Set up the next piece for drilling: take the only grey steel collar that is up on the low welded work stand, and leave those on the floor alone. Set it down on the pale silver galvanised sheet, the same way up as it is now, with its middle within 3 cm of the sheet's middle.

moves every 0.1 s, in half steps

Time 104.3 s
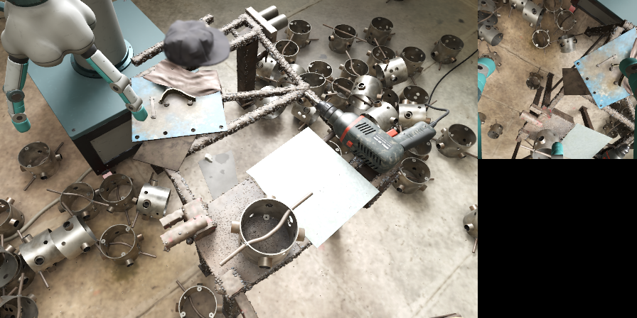C559 R444605342500600499579501561185t500394679i591553679m409553679e428449406

Rt500501500i499500500m501500500
R512500497499500498500t500512500i490494500m510494500
R533500489497502497500
R553502480493504494500t500510499i491495499m509495499
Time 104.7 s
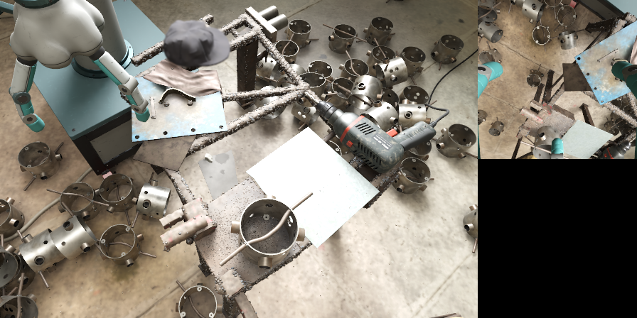C559 R449606341501600497580501560169t500406679i581547679m419547679e430450406

R567504474490506493500t500507499i492496499m508496499
R582506467490508492500t500506500i496498500m504498500
R593508462489508490500t500500501
R599510461486508489500t500503502i489493502m511493502
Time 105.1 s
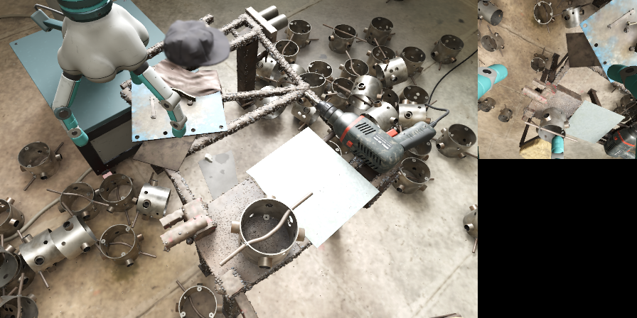C559 R468607332507599489583501556157t500411679i576544679m424544679e436454406

R599512461486508489500t500502500i498499500m501499500
R599516461486508489500t500504500i495497500m505497500
R598518459486508489500t500500499i504503499m496503499
R595520458486508489500m497502499
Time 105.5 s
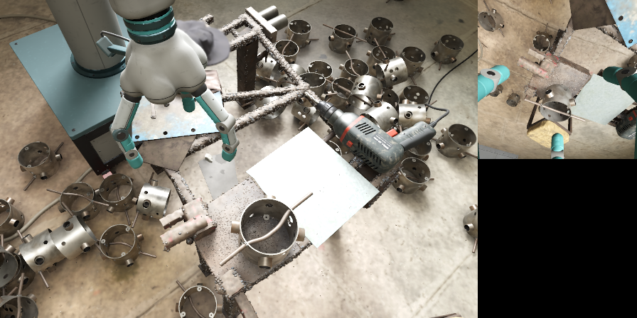C559 R487610324512597480586500551147t500414680i571541679m429541679e445463405

R596522456486508489500
R595530457486508489500
R591538458485506487500i501500500
R576544460486506489500
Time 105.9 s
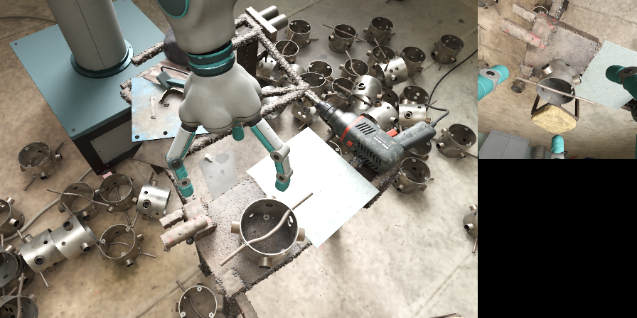C559 R510617313518593469589498545153t500413679i574543679m425543679e454477404

R560546464490506492500
R542544472493504494500
R526538479
R511524486
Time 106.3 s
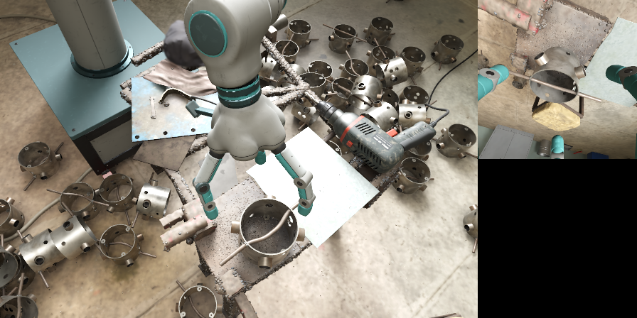C559 R518626308520592465590497543153t500413679i575543679m425543679e458492402

R501510493
hold
hold
R502502499
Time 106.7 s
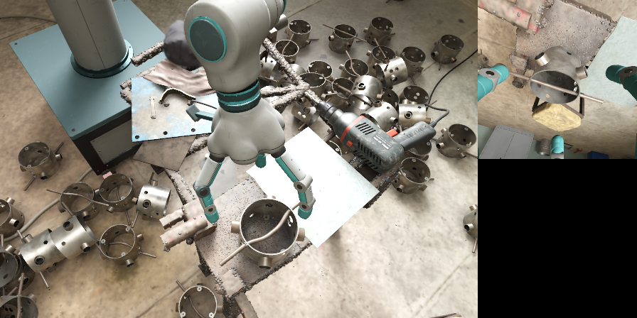C559 R518627307520591465590497543153t500413679i575543679m425543679e458493402

R509520491
R514540483
R516556477
R519558474
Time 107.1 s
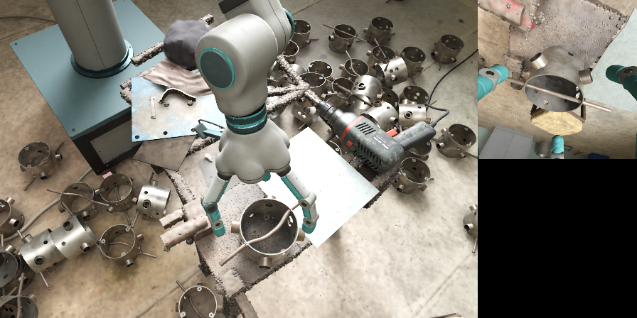C559 R521636303520592465590497543153t500413679i575543679m425543679e459505401

R516560477
R514552478
R511542482e487598510
R509530487e486582513
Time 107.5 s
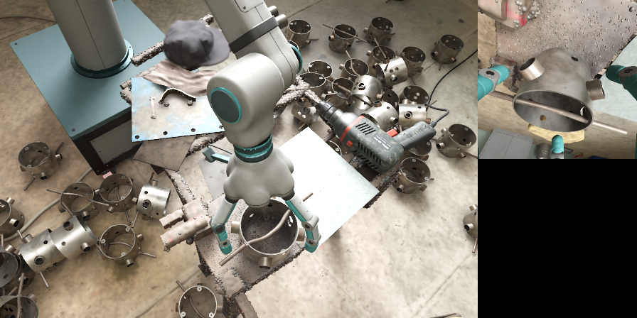C559 R524647299520592465590497543153t500413679i575543679m425543679e458527402

R506520493e491554509
hold
R501502497
hold
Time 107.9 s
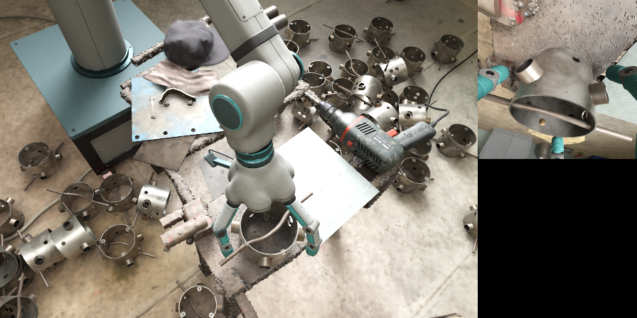C559 R525648298520591465590497543153t500413679i575543679m425543679e457534403

hold
Rt500509500i493496500m508495500
R502500499t500512500i490494500m511494500
R502504499t500510500i490494500m511494500
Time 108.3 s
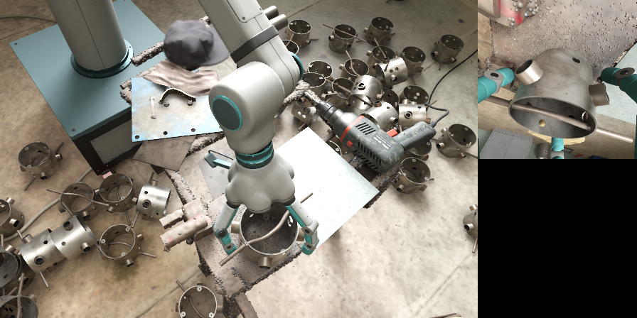C559 R525649298520591465590497543139t500421679i569540679m432539679e457535403

Rt500506500i490494500m511494500
R499502498i490494500m511494500
R501502497t500504500i490494500m510494500
Rt500507500i490494500m510494500
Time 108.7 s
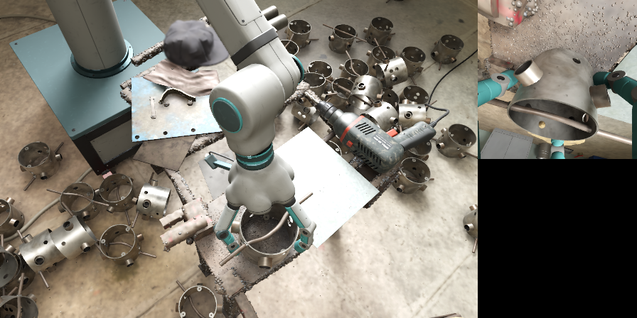C559 R525650298520591465590497543113t500429679i557533679m446531679e456537403

R502502499t500509500i501501500m510494500
R501500497t500511500m499500500
Rt500500499i498500500m501500500
Rt500507499i486492498m512493498
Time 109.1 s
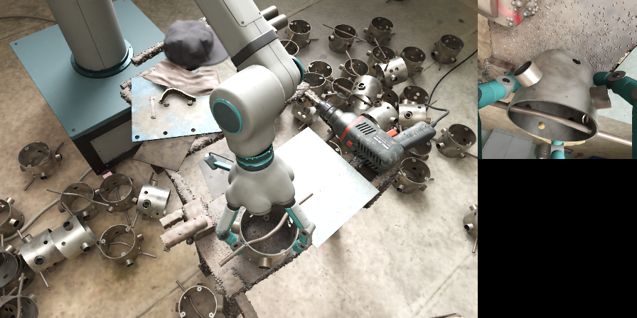C559 R525650298520591465590497543109t500434679i558533679m448530679e456539404

Rt500516497i475485495m525485493
R500498500t500524496i468482492m532482490
R500490500
R503478501
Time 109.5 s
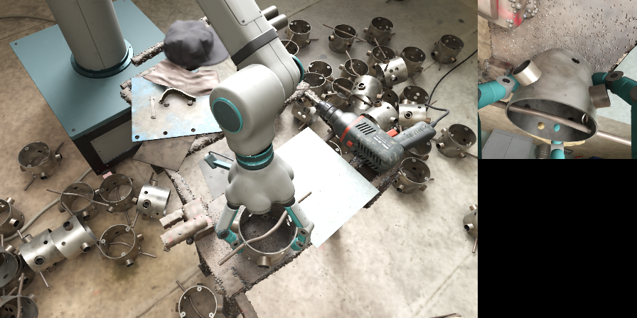C559 R525649298520592465590497543105t500435678i556531679m450528679e456537403

R509462505m529483490
R517448512e523410492
R529448535
R546454558
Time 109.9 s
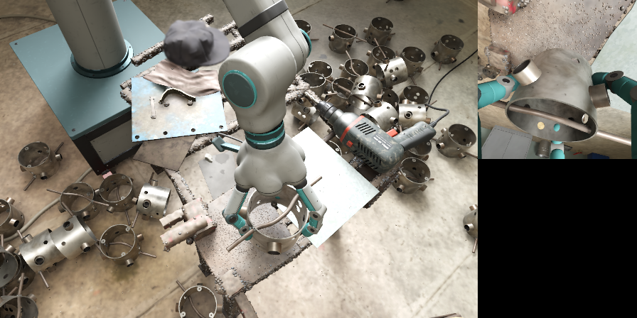C559 R530640304520591464590497543104t500435678i556531679m450528678e460520403

R556468573
R560484578
R561496580
R561502580
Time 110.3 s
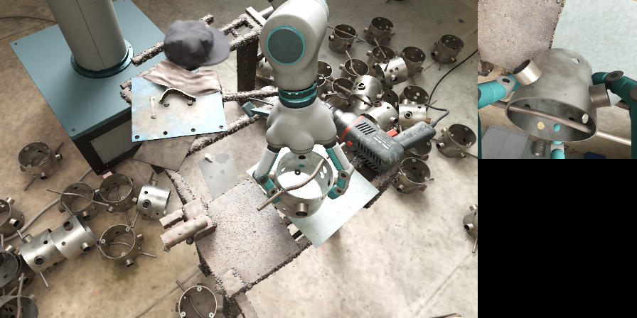C559 R543638321520591464590497543104t500435678i556531679m451528678e467512410

R554508570i468485492
R544516557
R528520538
R514522520
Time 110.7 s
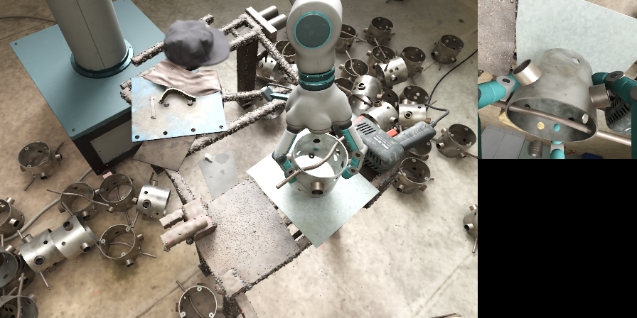C559 R551641331520591465590497543104t500435678i556532679m450528678e471515417

R505514506m528482491
hold
hold
hold
R498498501
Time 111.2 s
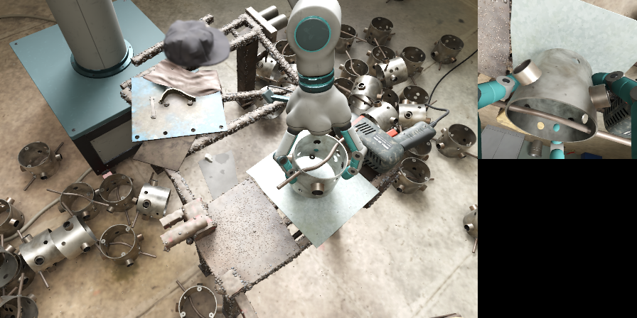C559 R552644332520591465590497543104t500435678i556532679m450528678e472517418

R500500500
R502504499
R502508499501500502500
R502508499
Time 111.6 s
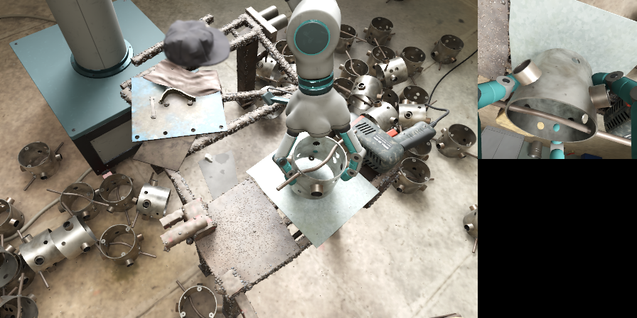C559 R552645332520592465590497543104t500435678i556532679m450528678e472520418

R503506501503500501500
R501508502
R502506499501500502500
R500508500
